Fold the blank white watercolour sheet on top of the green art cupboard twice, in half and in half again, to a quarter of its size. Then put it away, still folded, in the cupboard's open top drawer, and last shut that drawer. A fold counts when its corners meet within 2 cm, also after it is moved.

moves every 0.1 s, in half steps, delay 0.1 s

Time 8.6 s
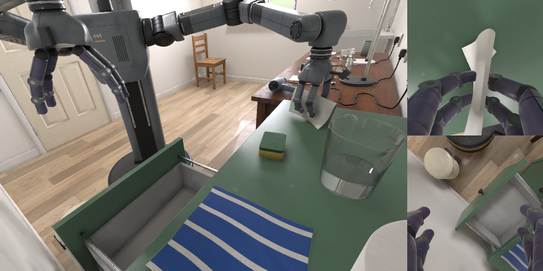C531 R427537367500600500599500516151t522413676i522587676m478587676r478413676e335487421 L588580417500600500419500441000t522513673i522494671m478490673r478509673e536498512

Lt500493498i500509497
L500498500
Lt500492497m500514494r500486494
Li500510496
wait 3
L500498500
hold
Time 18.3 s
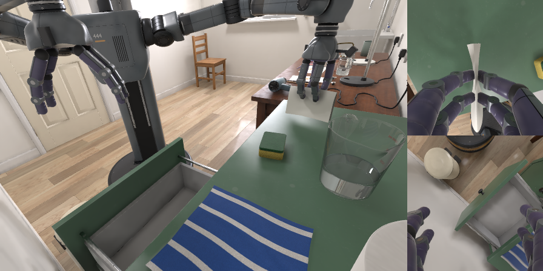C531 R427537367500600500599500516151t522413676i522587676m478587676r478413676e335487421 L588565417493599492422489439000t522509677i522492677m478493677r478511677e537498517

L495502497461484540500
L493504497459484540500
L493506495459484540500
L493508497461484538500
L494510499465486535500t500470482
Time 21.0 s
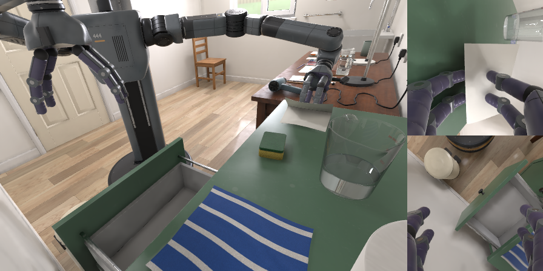C531 R427537367500600500599500516151t522413676i522587676m478587676r478413676e335487421 L590579422451554432468416456032t522527676i522476675m478477674r478528676e539512526

L515510522i500500501m500500501
L523506533t500499499i500499501m500499501r500499500
L526494539i500498501r500499500
L526474539500502500500t500499500m500498501
L521454531499506496500r500499500
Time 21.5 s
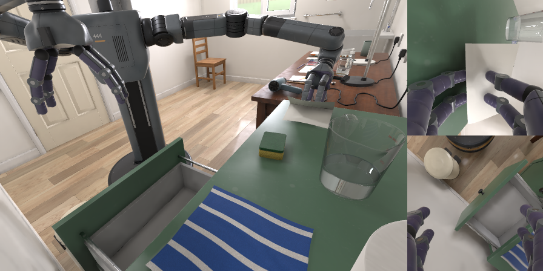C531 R427537367500600500599500516151t522413676i522587676m478587676r478413676e335487421 L595579429451554432468416456028t522526675i522478675m478478675r478525675e539512527

L513446520502516488500
R498500500 L508452513503528479500t500499500i500498500m500498500e499466452
L505470503504538471500
L502490498507544467500
L499492496507548465500
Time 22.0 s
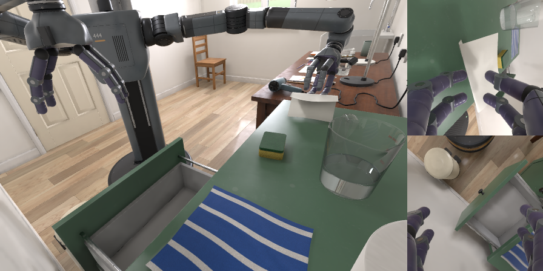C531 R427537367500600500599500516151t522413676i522587676m478587676r478413676e334487421 L599568435448563443448423463029t522525676i522476675m478476675r478525675e538507519

L498492498507548465500
L500492502507548463500
L500490502505548463500
L500492500505548465500
L500492500507546465500
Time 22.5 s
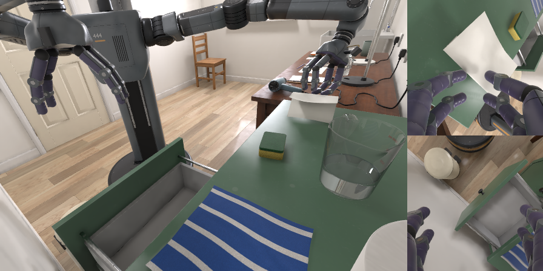C531 R427537367500600500599500516151t522413676i522587676m478587676r478413676e335487421 L600567436453583470415449491030t522525676i522476675m478476675r478525675e536500506

L500492500507546463500
L498494502505546463500e504478542
L498494502505546465500
L499494504507546465500
L498494502507544465500
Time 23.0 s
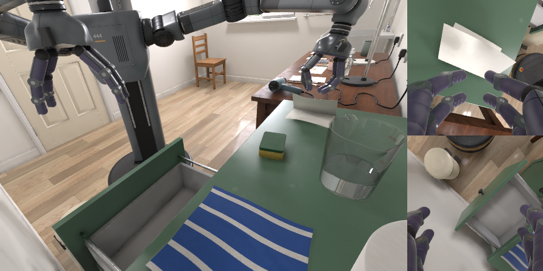C531 R427537367500600500599500516151t522413676i522587676m478587676r478413676e335487421 L601566437476597491407480530030t522525676i522476675m478476675r478525675e536494515

L498496502506540469500
L498496502503530477500
L498498500502518488500
L500500500501506494500
L500500502
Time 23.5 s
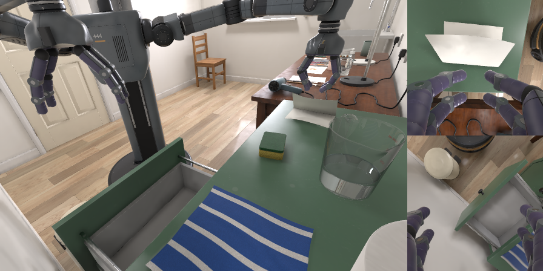C531 R427537367500600500599500516151t522413676i522587676m478587676r478413676e335487421 L601565438499600499419500558030t522525676i522476675m478476675r478525675e537498525

L498500502500500500500
hold
L500502498t500507500i500493500m500493500r500507500
L499508492500502500500t500515500i500485500m500485500r500515500
L500516488500504500500t500522500i500477500m500477500r500523500
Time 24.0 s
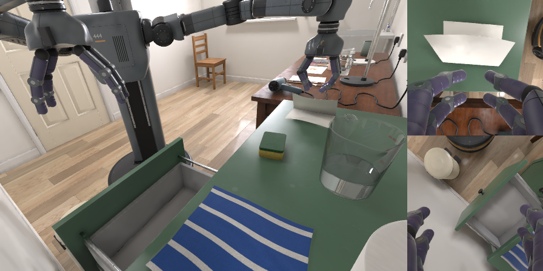C531 R427537367500600500599500516151t522413676i522587676m478587676r478413676e335487421 L601565438500600500419500559030t522525676i522476675m478475675r478525675e538499526

L499526480500504500500t500525500i500473500m500474500r500526500
L496532474500506500500t500523500i500475500m500475500r500525500
L490530471
L484524470
L480524473m500497500r500503500
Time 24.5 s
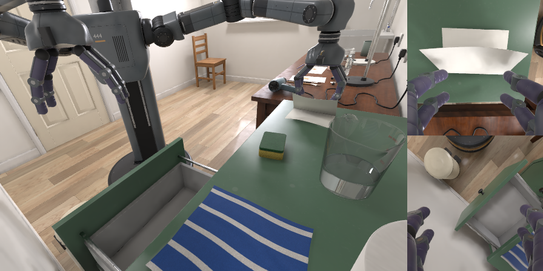C531 R427537367500600500599500516151t522413676i522587676m478587676r478413676e335487421 L600572432500600500422500562099t522559676i522441676m478441676r478559676e537495519

L480526477
L483530480
L488534484
L493536491
L495534495
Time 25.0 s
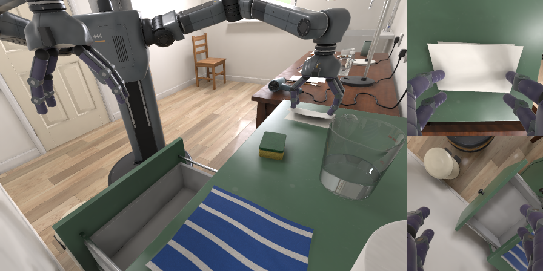C531 R427537367500600500599500516151t522413676i522587676m478587676r478413676e335487421 L596580426500600500421500562103t522561676i522439676m478438676r478562676e536494514

L498528498
L498524500
L498524500
L500526500
Li500500501
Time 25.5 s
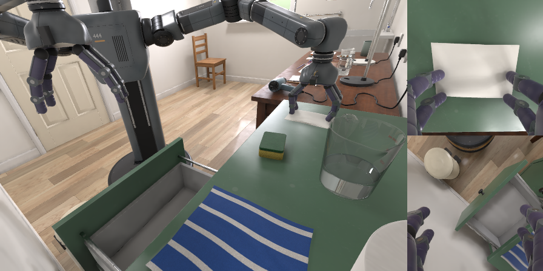C531 R426537367500600500599500516151t522413676i522587676m478587676r478413676e335487421 L595585425501600500422501562104t522561676i522438675m478438676r478562675e536494512

L500520502t499501500
L500508502
L502492502r500500502
L503470504
L500454502
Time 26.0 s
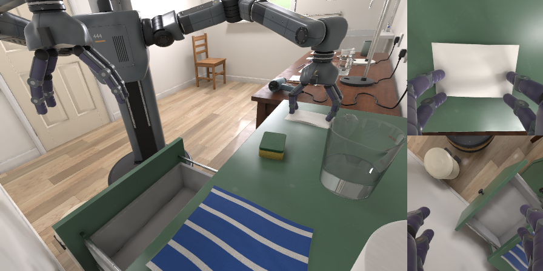C531 R427537367500600500599500516151t522413676i522587676m478587676r478413676e334488421 L595584425500600500422500562104t522562676i522439676m478438676r478562676e536494513

L491450493r500499500
L483458482t501499500r500500499
L483472478
L485484480r500500499
L492492489
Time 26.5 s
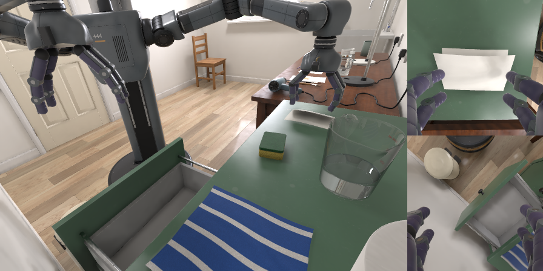C531 R427537367500600500599500516151t522413676i522587676m478587676r478413676e335487421 L592573422500600500421500562104t522562676i522438676m478438676r478562676e535491513

L498496498
hold
hold
L500508498t500506500i500494499m500494500r500506500
L498520498t500507500r500507500
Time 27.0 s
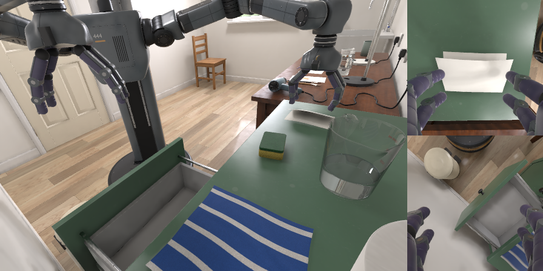C531 R427537367500600500599500516151t522413676i522587676m478587676r478413676e335487421 L592572421500600500421500562104t522561676i522438676m478438676r478561676e535490512

L497532496
L499540496
L499540496i500499500
L497534496
L498526498
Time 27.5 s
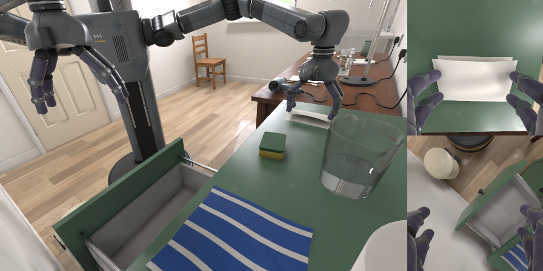C531 R427537367500600500599500516151t522413676i522587676m478587676r478413676e335487421 L591580420500600500421500562116t522568676i522433675m478433676r478568676e535492510

L500520500
L500514502
L500512502m500499500
hold
Lm500499500
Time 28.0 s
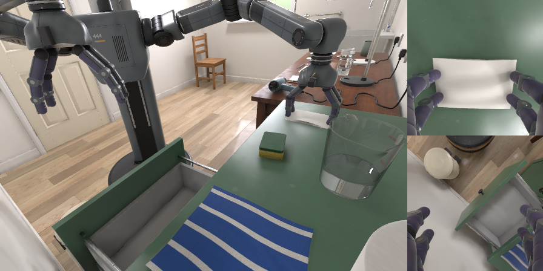C531 R427537367500600500599500516151t522413676i522587676m478587676r478413676e335487421 L591585419500600500422500562117t522568676i522432675m478433676r478568676e535493508

L500512502
Lt499499500i500500501
Lt500496500i500504500m500503500r500496500
L502514502t500494501i500509501m500508501r500491501
L502516502t500489501i500517501m500516501r500483501
L500516502t500485501i500523501m500523501r500476501
L500518502
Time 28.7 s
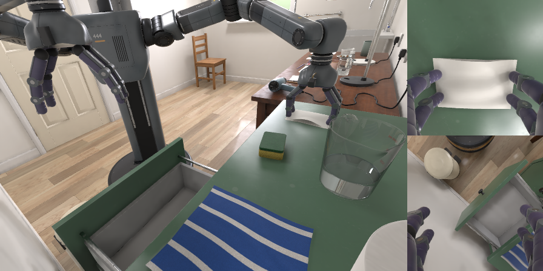C531 R427537367500600500599500516151t522413676i522587676m478587676r478413676e335487421 L591585419501600500422501562112t522566676i522434676m478434676r478567675e535493508

Lt500490500m500517500
Li500508499m500509499r500488500
Lt500498500i500503500m500504500r500492500
Lm500503500
L502504500t500495500i500505500m500506500r500489500
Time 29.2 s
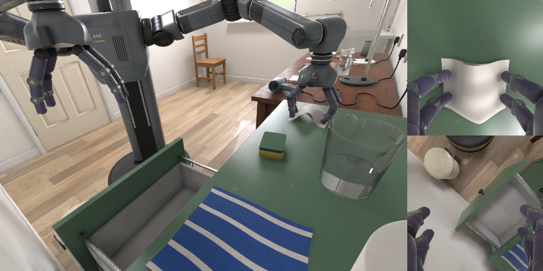C531 R426537367500600500599500516151t522413676i522587676m478587676r478413676e335487421 L591584419500600500422501562084t522553676i522450676m478449676r478556676e535493508

L502508502t500491499i500512499m500513499r500483499
L503514504t500486498i500519497m500520497r500477497
L501510506t500486498i500520497m500521497r500477497
L501506504t500486498i500519497m500520497r500478497
L502504502t500487499i500517498m500517498r500482498
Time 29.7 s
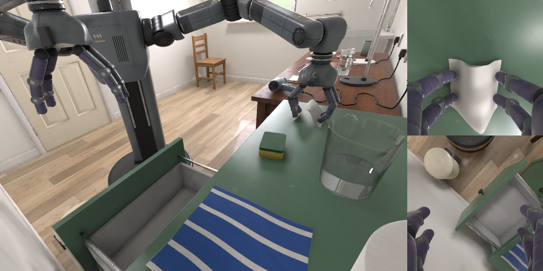C531 R427537367500600500599500516151t522413676i522587676m478587676r478413676e335487421 L591584419500600500422501562064t522543675i522460675m478459675r478543675e535493509

L502502502t500488499i500514498m500514498r500485498
L500498502t500489499i500512498m500512498r500487498
Lt500490498i500511498m500511498r500488498
L498496502t500491499i500509499m500510499r500490499
Lt500492499i500508499m500509499r500491498
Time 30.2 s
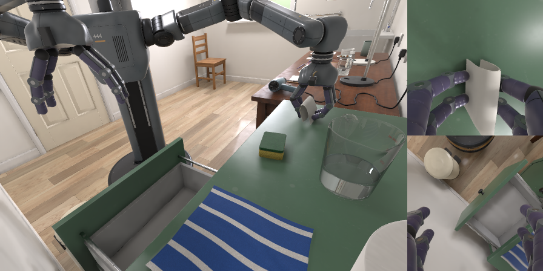C531 R427537367500600500599500516151t522413676i522587676m478587676r478413676e335487421 L591583419500600500421501562021t522523673i522482671m478482671r478519672e535493509

L500498500t500494499i500507499m500508499r500492498
L500498500t500494499i500508498m500507498r500492498
L500496500t500495500i500507499m500507499r500493499
L500496500t500495500i500506499r500493499
Lt500495499i500506499m500508498r500492498
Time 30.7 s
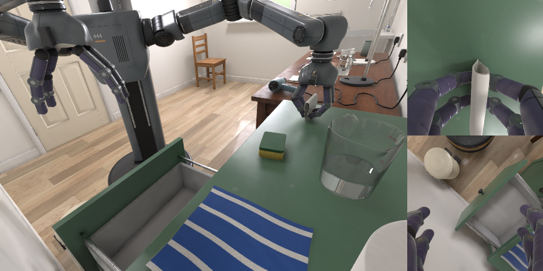C531 R427537367500600500599500516151t522413676i522587676m478587676r478413676e335487421 L591583419500600500421500562003t522514672i522492670m478490671r478510671e535493509

L498498500t500494499i500507498m500509497r500491498
L498498500i500508498m500510497r500490497
L500498500t500494498m500511496
L500498500t500493498i500509497m500512496r500489496
Lt500492497i500510496
Lm500512495
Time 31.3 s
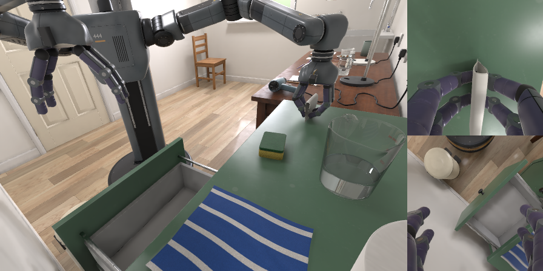C531 R427537367500600500599500516151t522413676i522587676m478587676r478413676e335487421 L591582419500600500421500562001t522512674i522492673m478490673r478510673e535492509

Lt500492497m500513495r500488495
hold
hold
Lt500491497i500511496r500487495
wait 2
Lt500491496i500512495m500514494r500486495
Li500513495
hold
Li500512495m500514494
Lt500501499i500500499m500503498r500499498
Lt500521501i500478502m500480502r500521502
Lt500530501i500462502m500465502r500536502
Lt500534501i500461502m500462502r500538502
Lt500519500i500475500m500469499r500531499
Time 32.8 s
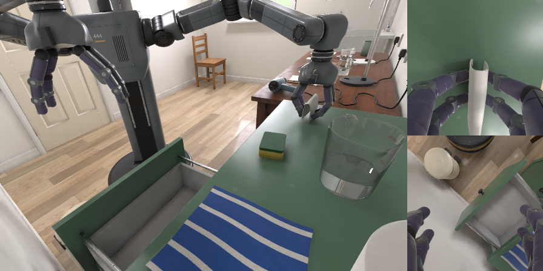C531 R427537367500600500599500516151t522413676i522587676m478587676r478413676e335487421 L591582419500600500421500562034t522529676i522476675m478475676r478525676e535492509

Lt500508500i500490500m500486499r500513499
L500498500i500498500m500498500r500502500
Lm500504500r500496500
Lm500505500
Lm500503500r500497500
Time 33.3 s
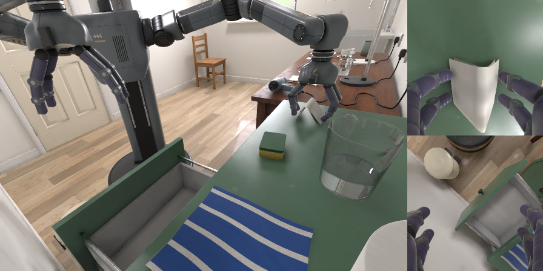C531 R427537367500600500599500516151t522413676i522587676m478587676r478413676e335487421 L591582419500600500421500562077t522548676i522452676m478449676r478551675e535492509

hold
hold
L498492502t500495500i500505500m500505500r500495500
L496484503
L496482503t500495500i500505500m500505500r500495500
L496482503500498500500t500495500i500505500m500505500r500495500
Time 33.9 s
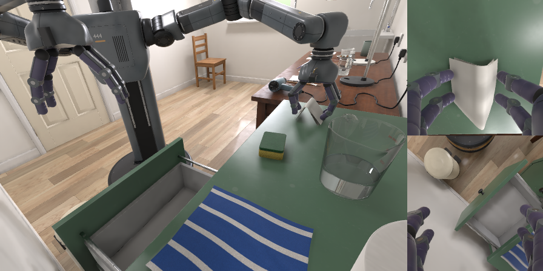C531 R427537367500600500599500516151t522413676i522587676m478587676r478413676e335487421 L591581420500600500422500562073t522546676i522454676m478454676r478546675e535492510

L497486505t500495500i500505500m500505500r500495500
L498488502t500495500i500505500m500505500r500495500
Lt500495500i500505500m500505500r500496500
Lt500495500i500505500m500505500r500496500
Lt500495500i500505500m500505500r500496500
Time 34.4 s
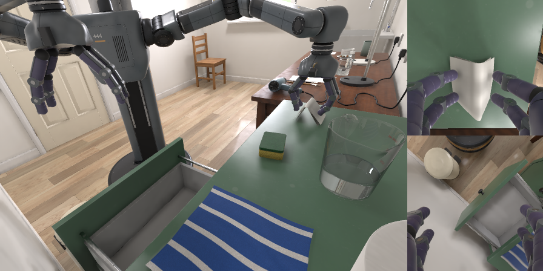C531 R427537367500600500599500516151t522413676i522587676m478587676r478413676e335487421 L590577420500600500421500561057t522538676i522461676m478462676r478538676e535492512

Lt500495500i500505500m500505500r500496500
Lt500495500i500505500m500505500r500496500
Lt500495500i500505500m500505500r500496500
Lt500495500i500505500m500505500r500496500
Lt500495500i500505500m500505500r500496500
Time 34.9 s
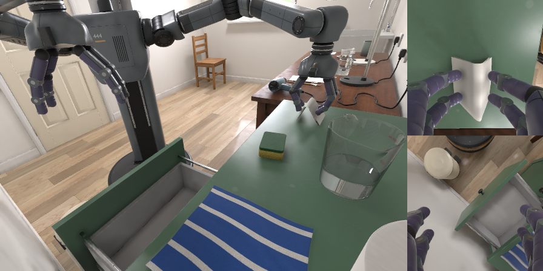C531 R427537367500600500599500516151t522413676i522587676m478587676r478413676e335487421 L590577420500600500421500561044t522531676i522468676m478468676r478533676e535492512

Lt500495500i500505500m500505500r500496500
Lt500495500i500505500m500505500r500496500
Lt500494500i500505500m500505500r500496500
Lt500494500i500506500m500505500r500496500
L500498500t500494500i500506500m500505500r500496501
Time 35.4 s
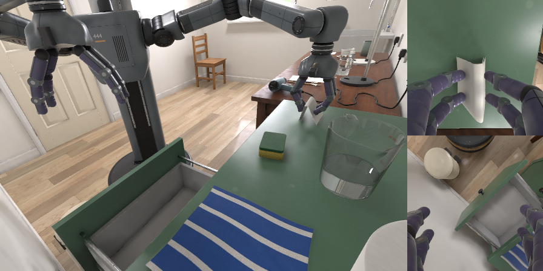C531 R427537367500600500599500516151t522413676i522587676m478587676r478413676e335487421 L590577420500600500421500561031t522524676i522474676m478474676r478528676e535492512

L500496500t500494500i500506500m500505500r500496501
L498494500t500494499i500507499m500506500r500495500
L498492500t500493499i500507499m500506499r500494499
L500492500t500493499i500507499m500506499r500493499
L500492500i500507500m500506500
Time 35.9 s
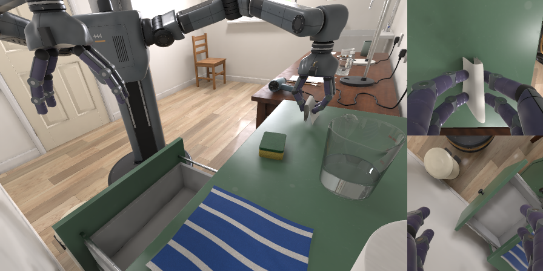C531 R427537367500600500599500516151t522413676i522587676m478587676r478413676e335487421 L590576420500600500421500561016t522516676i522480677m478481676r478523676e535492512

L500492500t500494500m500506500r500495500
L500490502t500494500i500507499m500506500r500495500
L500490500t500494500i500509499m500507499r500495500
L498494500t500493499m500507499r500494499
L498496500t500493499i500509498m500507499r500494499
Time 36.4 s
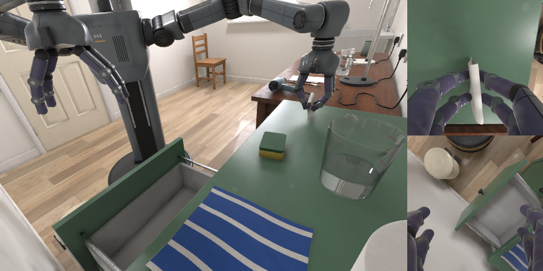C531 R427537367500600500599500516151t522413676i522587676m478587676r478413676e335487421 L590574420500600500421500561006t522509677i522485677m478486677r478517676e535491512

Lt500497499i500507498m500507499r500494500
L500498500i500505498m500508499r500494500
Lm500508499r500494500
Lm500508499r500492499
Li500506498m500505498r500496499
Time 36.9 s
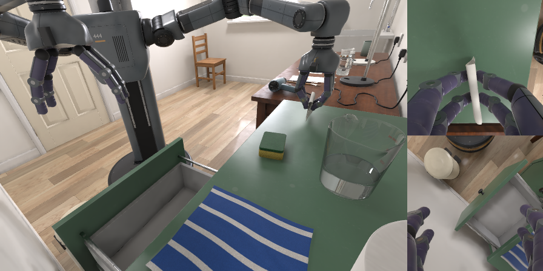C531 R427537367500600500599500516151t522413676i522587676m478587676r478413676e335487421 L590573420500600500421500561001t522507677i522487678m478491678r478513677e535491512

Lt500487494i500521491m500520490r500481491
L500498500t500477487i500535481m500534479r500467481
L500492500500500498500t500470482i500545472m500543471r500458473
L498486502497500494500
L499482506490500487500e514536559
L499484508483498480500e522574582
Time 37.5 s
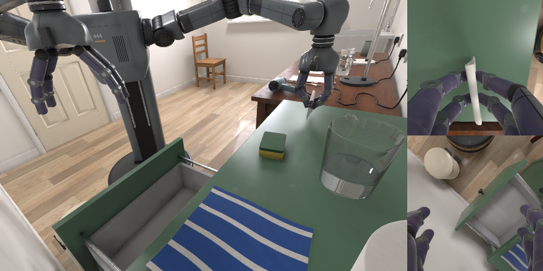C531 R427537367500600500599500516151t522413676i522587676m478587676r478413676e335487421 L590572420502600499421502561000t522506676i522487678m478492677r478511677e535491514

R500498502 L497492505483498478500e517602576
L494498501485500478500
L494502499485500480500
L494502499485498480500e491604536
L497502505482498476500e485586538
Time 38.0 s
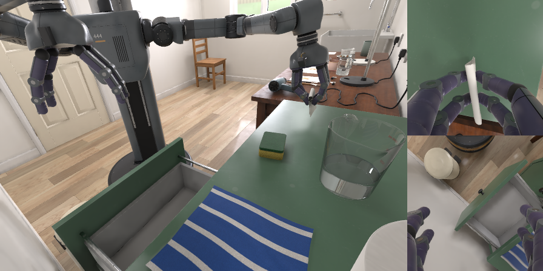C531 R427537367500600500599500516151t522413676i522587676m478587676r478413676e335488421 L590569421521596484424526559000t522506676i522487678m478492677r478511677e538519532

L497504508477498467500
L497504508470498460500
L495506509467498456500
L495508509467498454500
L491510509470498458500
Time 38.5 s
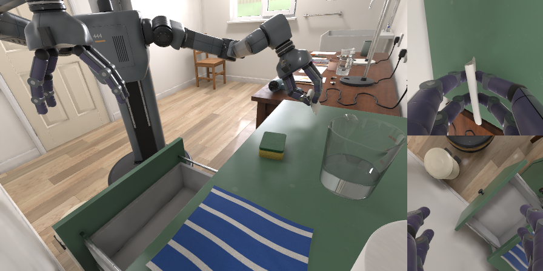C531 R427537367500600500599500516151t522413676i522587676m478587676r478413676e335487421 L590570421549579463437561547000t522506676i522487678m478492677r478511677e530546546

L485516510475498465500
L480528513483500478500
L476536516490500487500
L474540518
L474538518
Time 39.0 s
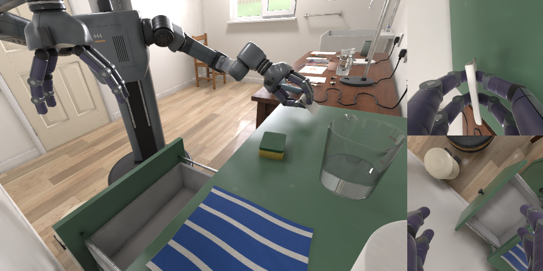C531 R427537367500600500599500516151t522413676i522587676m478587676r478413676e335487421 L587574424568555451456584532000t522506676i522487678m478492677r478511677e517561559

L482530515
L489518508
L494508503
hold
hold
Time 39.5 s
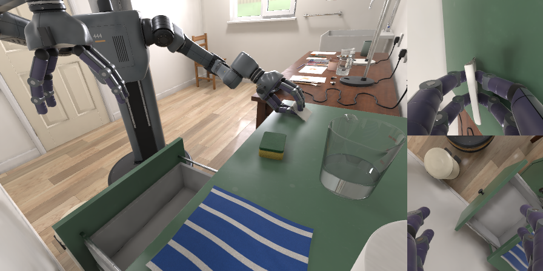C531 R427537367500600500599500516151t522413676i522587676m478587676r478413676e335487421 L582581427568554451456584532000t522506676i522487678m478492677r478511677e512564562

hold
Lt500476486i500539476m500537476r500464478
Lt500494494i500519489m500515489r500484490
Lt500513499i500496497m500491497r500507498
Lt500518500i500488499m500484499r500514500
Lt500519501i500484500m500482500r500516501
Lt500512501i500486501m500484501r500516502
Lt500503500i500496500m500490500r500516502
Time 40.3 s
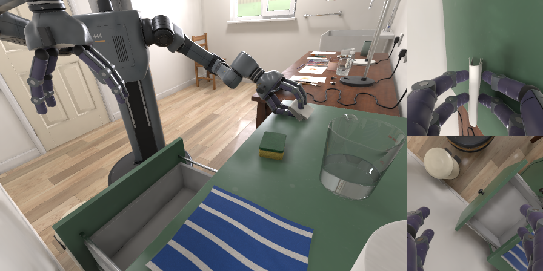C531 R427537367500600500599500516151t522413676i522587676m478587676r478413676e335487421 L582580427568554451456584532025t522523676i522479676m478479676r478516674e512564562

Lt500498500m500496500r500516502
L497508505t500499500m500501500r500508502
L489510510m500503500r500503502
L480506517i500501500m500504500r500502502
L471496522r500503502
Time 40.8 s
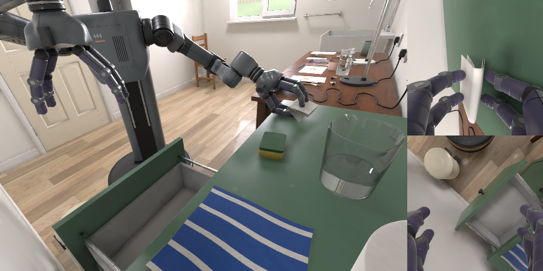C531 R427537367500600500599500516151t522413676i522587676m478587676r478413676e335487421 L581580428568554451457584532032t522526676i522474676m478471676r478518674e512564563

L467478525503500504500t500499500i500501500r500503501
L471460522508500511500i500501500m500502500
L480456515515500522500r500504500e532474483
L487466506523500535500t500499500e555462458
L492476503530500542500
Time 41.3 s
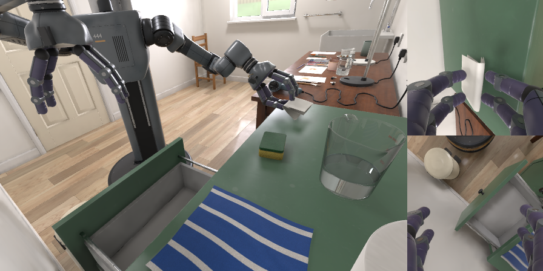C531 R427537367500600500599500516151t522413676i522587676m478587676r478413676e335487421 L574574434563562454449578537030t522525676i522476676m478475676r478521676e511563565

L494482501535500547500
L496484501537500549500
L498484500537500549500
L496486503535500547500
L498486502533500544500
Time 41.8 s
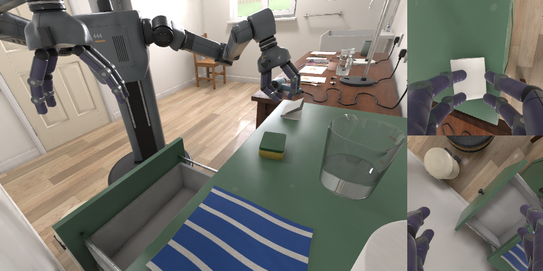C531 R427537367500600500599500516151t522413676i522587676m478587676r478413676e335487421 L571570435529594479424535555029t522524676i522476676m478475676r478524676e529548547

L498488502525500537500
L498492500518500526500
L498496500510500513500
hold
hold
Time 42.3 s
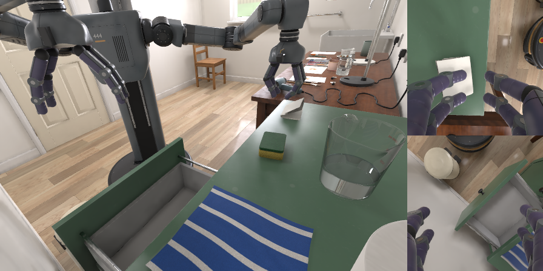C531 R427537367500600500599500516151t522413676i522587676m478587676r478413676e335487421 L570568436501600500419501559029t522524676i522476676m478475676r478524676e537529536

L502500500498498500500t500501500i500498500m500499500r500502500
L508504499498492500500t500504500i500495500m500496500r500504500
L518510495500488500500
L525518490500488500500i500497500
L528524486500492500500
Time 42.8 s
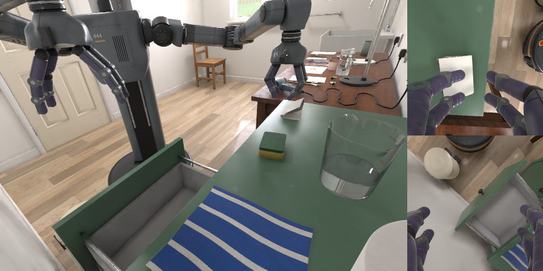C531 R427537367500600500599500516151t522413676i522587676m478587676r478413676e335487421 L572569436500600500416500554036t522528676i522472676m478472676r478527676e537528536

L526530486500496500500
L525532488
L519536489
L513538490
L507534495
